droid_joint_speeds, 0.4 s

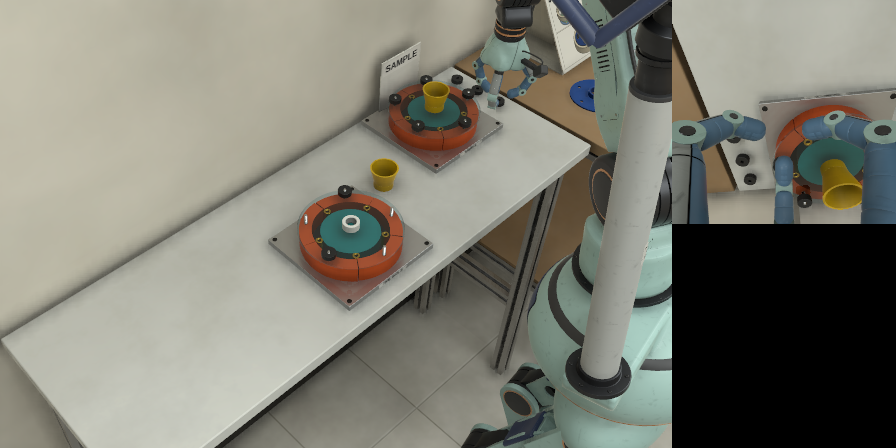R joints 39 27 108 7 40 -90, 359 -299 939, 0 0 -100, 70 71 0, 39, tips 0 -27 132, 24 13 133, -24 14 133. Torso joints 288. Base. Camera -186 945 1932, 42 -55 -72, -79 -61 1

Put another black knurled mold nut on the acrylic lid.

[0.13, 0.20, -0.28, 0.01, 0.11, -0.86, 0.73, 0.000, 0.000, 0.000, 0.000, 0.000, 0.000, 0.000, 0.000, 0.000, 0.000, 0.000, 0.000, 0.000]
